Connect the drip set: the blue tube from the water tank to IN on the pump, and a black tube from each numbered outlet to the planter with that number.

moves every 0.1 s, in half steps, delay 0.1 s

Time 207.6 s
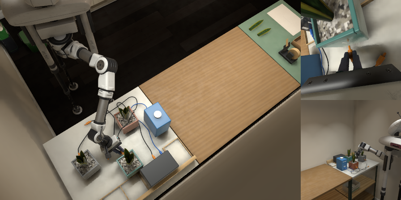C565 R475858331553583483424537447012e457769421

R509504486499500498500e506524495
R511502485e503520495
R512502484
R514502483
R514502480
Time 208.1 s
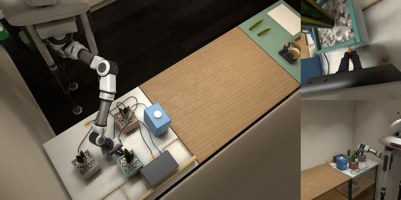C565 R477858328553583484424538447013e457773419

R512502484
hold
R506500492
R505500496
R503500497
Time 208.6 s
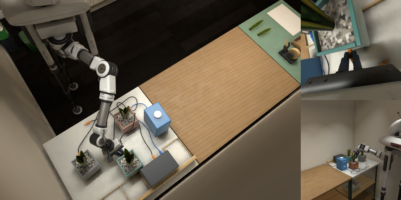C565 R477858328553584484424538446013e457774419

hold
hold
R502500506499502498500
R502500514499504498500e514500519
R502500527500508497500e525506531
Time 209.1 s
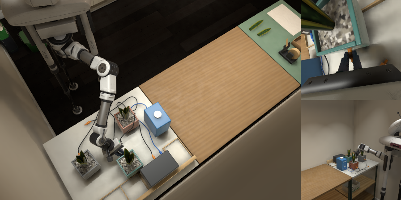C565 R477858328553583482424538448012e458773421

R500498537502510496500e526500536
R501498541502508496500
R499500541502506496500
R493500541502502496500e515496529
R485500537502498496500e517508525
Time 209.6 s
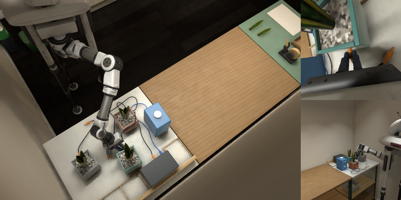C565 R477858337555581479422541453012e463772429

R479498531503492497500e509510511
R474498525503488497500
R473498521503488497500
R475498520502492496500
R483498514
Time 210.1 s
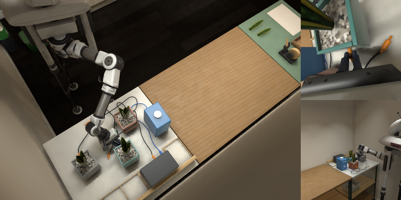C565 R471858343558580485427544448012e464773429

hold
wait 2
R501502502501500502515
R501504502
hold
hold
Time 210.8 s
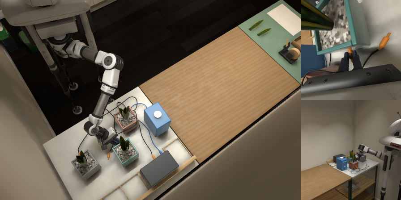C565 R470859344558580485427544448027e464773430

hold
R498498501
R491486502
R481474503
R476468505e502492509
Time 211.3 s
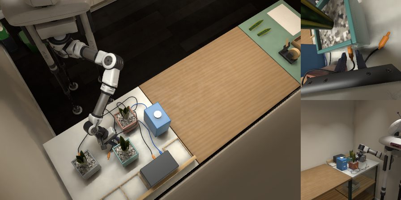C565 R468855345558580485427544448027e463771430

R478472506e509508511
R488484505e509514508
hold
hold
hold
